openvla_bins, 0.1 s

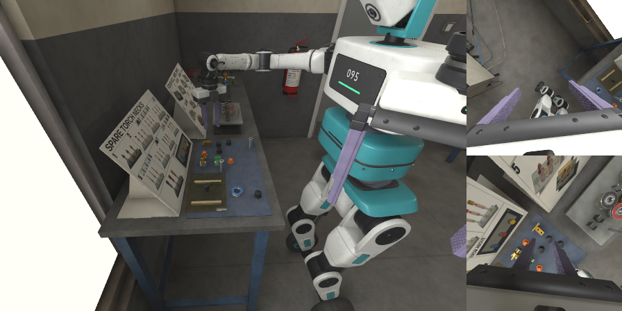R -93 -132 916, -1 81 59, 83 -32 45, 45. L 204 77 270, -1 81 59, -84 -33 44, 128. Base. Camera 542, 1 -81 -59

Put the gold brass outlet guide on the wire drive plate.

124 136 119 127 139 136 79 128 128 128 128 128 128 255 128 128 128
